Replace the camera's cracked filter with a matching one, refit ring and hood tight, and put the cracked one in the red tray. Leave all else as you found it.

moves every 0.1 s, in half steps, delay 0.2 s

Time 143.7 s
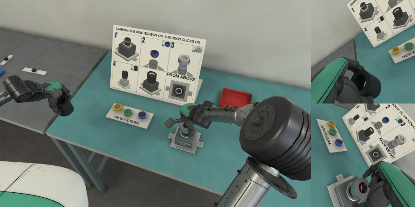C549 R516682375500600499481501598044t515506624i515586626m507544574r490540566l479539559e542575294 L401665393500600500481500402049t515487624i524422625m506423626r490457556l478458551e336620309

R502498502502578500500e548562499
R500496502502584500500e506534523
R498500500500584498500e488528539
R496500500500582498500e483530546
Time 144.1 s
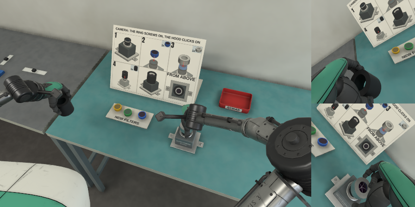C549 R517682375499600500523500597044t515506624i515586626m507544574r490540566l479539559e551587293 L402665393500600500481500402049t515487624i524422625m506423626r490457556l478458551e336620309

R500502498500582500500
R500502498500584500500e467526552
R500502498498572500500
R498502500498556498500
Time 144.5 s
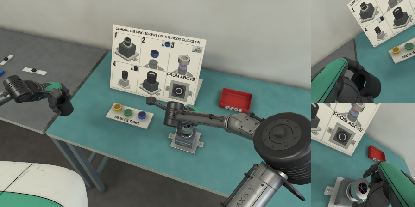C549 R517682375499600501572500569044t515506624i515586626m507544574r490540566l479539559e547591302 L401665393500600500481500402049t515487624i524422625m506423626r490457556l478458551e336619309

R500500500498532498500
R500500500500514498500
hold
hold
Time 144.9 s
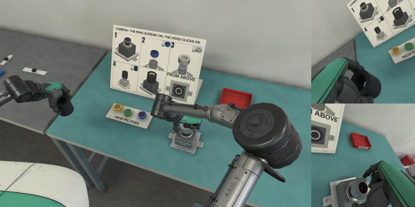C549 R517682375500600500591500541044t515506624i515586626m507544574r490540566l479539559e542593307 L401665394500600500481500402049t515487624i524422625m506423626r490457556l478458551e336620309

hold
Rt500505501i500497500
Ri500496500
Rt500505500i500496500
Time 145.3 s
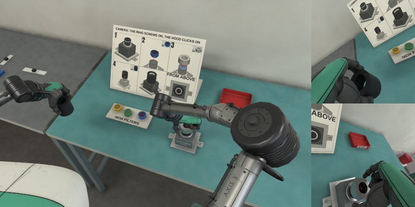C549 R517682375500600500592500540042t515507624i515586626m507544574r490540566l479539559e542593307 L401665393500600500481500402049t515487624i524422625m506423626r490457556l478458551e336620309

Ri500496500
Rt500502500i500496500
Rt500503500i500495500
Rt500503500i500495500
Rt500504500i500495500
